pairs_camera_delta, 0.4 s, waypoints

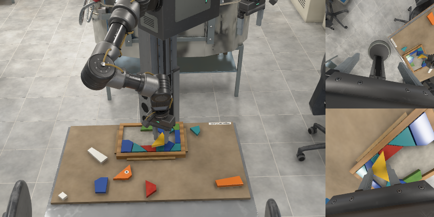R -6 123 1638, 2 80 60, -89 -26 38, 38. L 354 -332 1621, 2 79 61, -75 42 -51, 110. Base. Camera 1172, -2 -79 -61

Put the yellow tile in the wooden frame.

R: position x=-7 y=-25 z=+44 rotation rx=-0.2 ry=-22.3 rz=-17.1 grip=-38 | L: position x=+0 y=+0 z=+0 | base forward=+0 left=+0 turn_left=+0.0
